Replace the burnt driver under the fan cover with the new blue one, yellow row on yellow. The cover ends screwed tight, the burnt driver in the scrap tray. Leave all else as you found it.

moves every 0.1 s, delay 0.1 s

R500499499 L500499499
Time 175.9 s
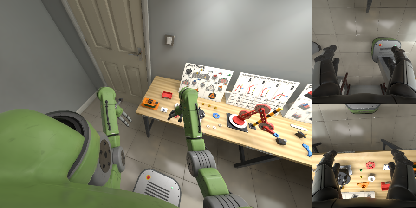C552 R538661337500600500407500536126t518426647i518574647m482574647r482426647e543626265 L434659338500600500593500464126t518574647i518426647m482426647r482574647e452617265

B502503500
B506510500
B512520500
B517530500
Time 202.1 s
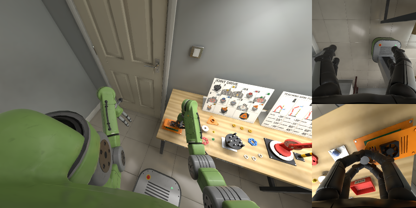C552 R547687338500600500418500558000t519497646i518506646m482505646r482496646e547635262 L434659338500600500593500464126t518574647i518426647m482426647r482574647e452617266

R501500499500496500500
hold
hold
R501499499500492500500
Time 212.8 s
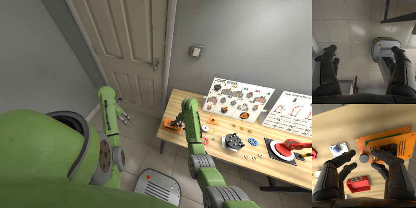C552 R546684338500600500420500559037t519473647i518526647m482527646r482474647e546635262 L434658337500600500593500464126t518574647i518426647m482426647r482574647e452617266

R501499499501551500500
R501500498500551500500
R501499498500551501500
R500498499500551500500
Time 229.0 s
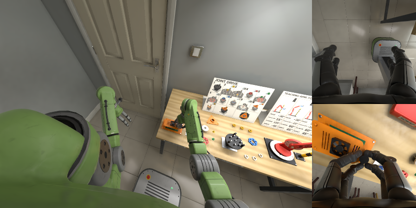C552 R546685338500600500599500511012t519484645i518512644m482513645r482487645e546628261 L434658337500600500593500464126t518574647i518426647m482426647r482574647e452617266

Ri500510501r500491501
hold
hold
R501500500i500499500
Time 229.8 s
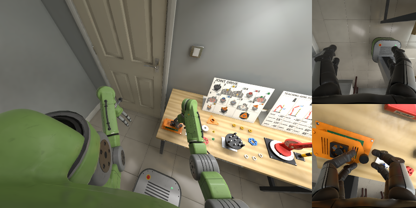C552 R546685338500600500599500489036t519474647i518526646m482526646r482474647e546628261 L434658338500600500593500464126t518574647i518426647m482426647r482574647e452617266

R500500499500553500500
R501499499500552500500
R501499499500552500500
R500499498500553500500
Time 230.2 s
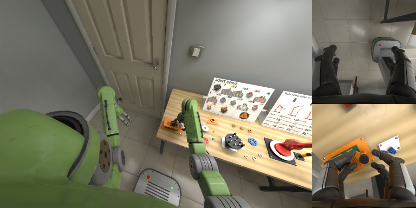C552 R546685338500600500563500422036t519474647i518526646m482526646r482474647e546630262 L434658337500600500593500464126t518574647i518426647m482426647r482574647e452617266

R499499498500553500500
R500499499500552500500
R501499499500552500500
R501500499499552500500
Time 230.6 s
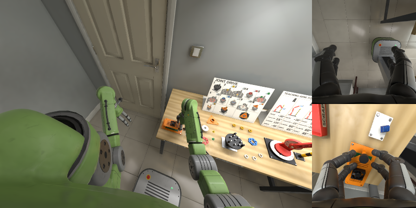C552 R546685338500600500489500401036t519474647i518526646m482526646r482474647e546632262 L434658338500600500593500464126t518574647i518426647m482426647r482574647e452617266

R501500499499552500500
R500499499500552500500
R500499498500553500500
R500499498500553500500
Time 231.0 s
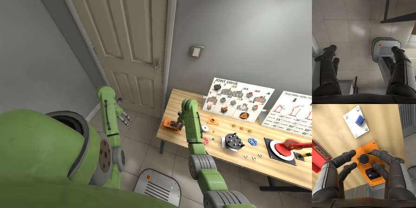C552 R546685338499600500422499437036t519474647i518526646m482526646r482474647e546633262 L434658337500600500593500464126t518574647i518426647m482426647r482574647e452617266

R500499499500552500500
R500499500500552500500
R500500499500552500500
R500500499500552500500
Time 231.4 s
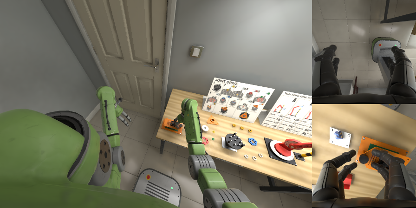C552 R546685338500600500401500511036t519474647i518526646m482526646r482474647e546634262 L434658338500600500593500464126t518574647i518426647m482426647r482574647e452617266

R500499499500553500500
R500499499500553501500
R501500499500552501500
R501499499500552500500
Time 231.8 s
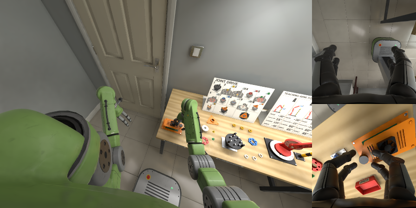C552 R546685338499600500437499578036t519474647i518526646m482526646r482474647e546635262 L434658337500600500593500464126t518574647i518426647m482426647r482574647e452617266

R501499499500553500500
R500499499500553500500
R501499499500552500500
R501499499500552500500
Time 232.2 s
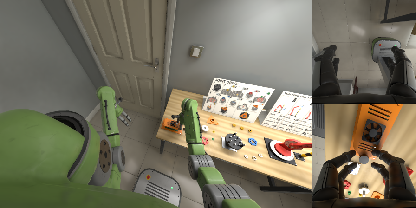C552 R546685338500600500511500599036t519474647i518526646m482526646r482474647e546636262 L434658337500600500593500464126t518574647i518426647m482426647r482574647e452617266

R501500499500549500500
R500501498500531500500
R500501498
hold
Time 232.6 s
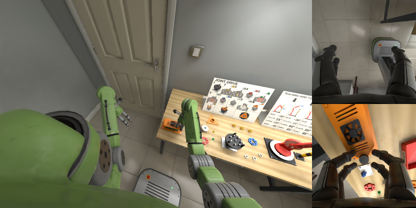C552 R546685338500600500563500578036t519474647i518526646m482526646r482474647e546636262 L434658337500600500593500464126t518574647i518426647m482426647r482574647e452617266

hold
R504500496500500500500
R507499493
R508498492
R508497494
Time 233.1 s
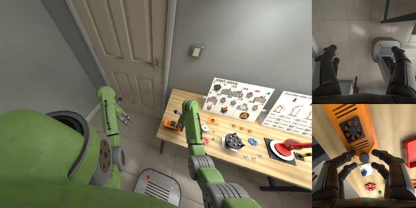C552 R547685337500600500563500578036t519474647i518526646m482526646r482474647e547637261 L434658337500600500593500464126t518574647i518426647m482426647r482574647e452617266

R505498496
hold
hold
hold
Rm500491501r500508502
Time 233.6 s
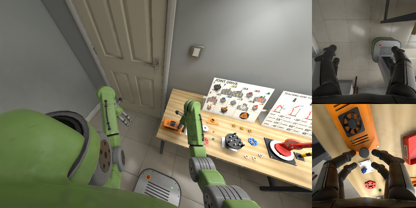C552 R549685335500600500563500578036t519474647i518526646m482526646r482474647e547637260 L434658337500600500593500464126t518574647i518426647m482426647r482574647e452617266

Rm500483495r500517495
Rm500483494r500517494
Rm500483493r500517493
Rm500484492r500516492
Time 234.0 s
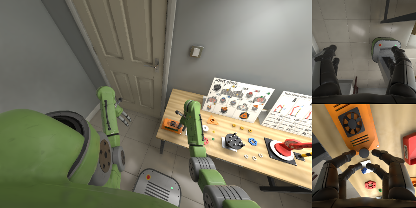C552 R549685335500600500562500578036t519474647i518526646m482510642r482489642e547637260 L434658338500600500593500464126t518574647i518426647m482426647r482574647e452617266

Rm500485491r500515491
Rm500485491r500515491
Rm500485491r500515491
hold
hold
R502500498
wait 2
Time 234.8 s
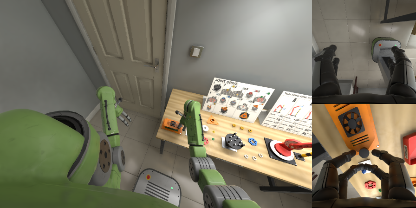C552 R550685335500600500562500578036t519474647i518526646m482505639r482494640e548637260 L434658337500600500593500464126t518574647i518426647m482426647r482574647e452617266

hold
Rt500517500i500491501
Ri500490500
Rt500518498i500489500
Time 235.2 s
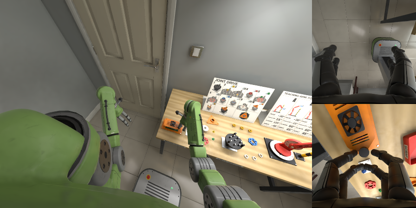C552 R550685335500600500562500578024t519482647i518522647m482505639r482494640e548637260 L434658337500600500593500464126t518574647i518426647m482426647r482574647e452617266

Rt500522494i500488498
Rt500523492i500487497
Ri500485496
Ri500484496
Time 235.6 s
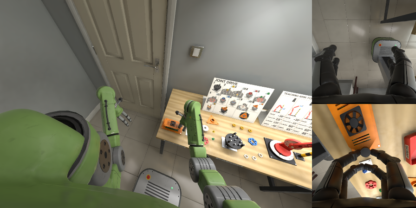C552 R550685335500600500562500578019t518487649i518522649m482505639r482494640e548637260 L434658338500600500593500464126t518574647i518426647m482426647r482574647e452617267

hold
hold
R503500502500495500500
R504501503500490500500
R504500504501489500500
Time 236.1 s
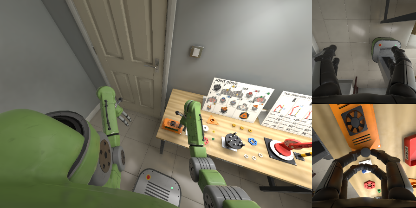C552 R550685335499600500558501582019t518487649i518522649m482505639r482494640e548637260 L434658338500600500593500464126t518574647i518426647m482426647r482574647e452617267

R504500504501488499500
R503500504501488499500
R503500505500488499500
R503501504500488500500
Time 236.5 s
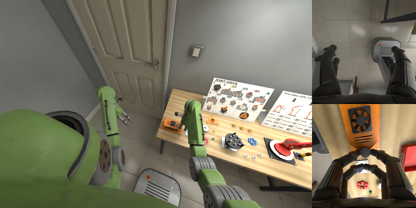C552 R550685336499600500542500591019t519487649i518522649m482505639r482494640e548637261 L434658338500600500593500464126t518574647i518426647m482426647r482574647e452617267

R503500504501488500500
R502500504501488500500
R502500504500488499500
R502499504500488499500
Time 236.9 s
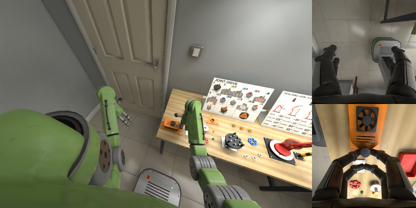C552 R551685337499600500525500597019t519486649i518521649m482505639r482494640e548636262 L434658338500600500593500464126t518574647i518426647m482426647r482574647e452617267

R502499504501488500500
R501500504501488500500
R501500504501488500500
hold
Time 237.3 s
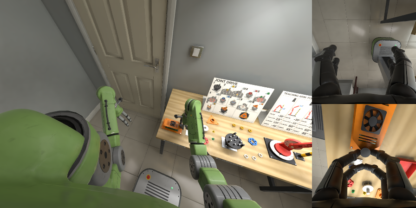C552 R551685338499600500506500600019t519486649i518522649m482505639r482494640e548636262 L434658338500600500593500464126t518574647i518426647m482426647r482574647e452617267

R501500502501498499500
hold
hold
R500500503500492500500
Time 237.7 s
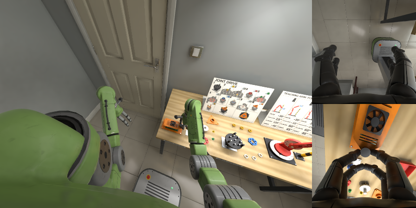C552 R551685338499600500502500600019t519487649i518522649m482505639r482494640e548636263 L434658338500600500593500464126t518574647i518426647m482426647r482574647e452617267

R500500504500485500500
R500500504501482500500
R500500504501482500500
R500500504500482500500
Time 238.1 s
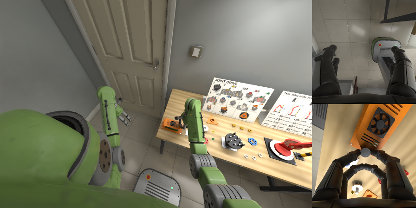C552 R551685339499600500481500598019t519487649i518522649m482505639r482494640e548635263 L434658338500600500593500464126t518574647i518426647m482426647r482574647e452617267

R499500504500482500500
R499500504501482500500
R499500504501481500500
R498500504501481499500
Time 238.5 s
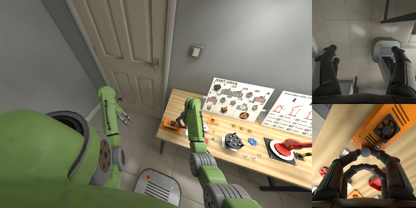C552 R551685340499600500455500589019t519487649i518522649m482505639r482494640e548634264 L434658338500600500593500464126t518574647i518426647m482426647r482574647e452617267

R498500504501482499500
R497500503500482500500
R496500503500481500500
R496500503501481500500
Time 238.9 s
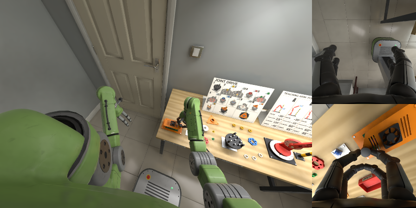C552 R550684341500600500432500573019t519487649i518522649m482505639r482494640e548633265 L434658338500600500593500464126t518574647i518426647m482426647r482574647e452617266

R496500502501482500500
R496500502500482500500
R495500502500481500500
R495500502501481500500
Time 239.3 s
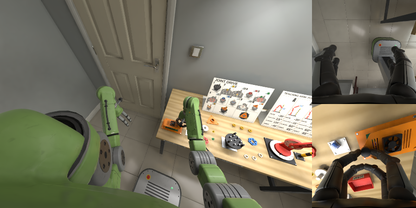C552 R549684342500600500415500552019t519487649i518522649m482505639r482494640e547633266 L434658338500600500593500464126t518574647i518426647m482426647r482574647e452617266

R495500501501482501500
R495500501500482501500
R495500501500482500500
R494500500500481500500
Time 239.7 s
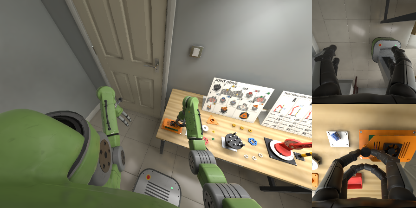C552 R548684343499600500404499527019t519487649i518522649m482505639r482494640e547632267 L433658338500600500593500464126t518574647i518426647m482426647r482574647e451617266

R494500500500481500500
R495500499500482501500
R495500499501482501500
R494500498501481500500
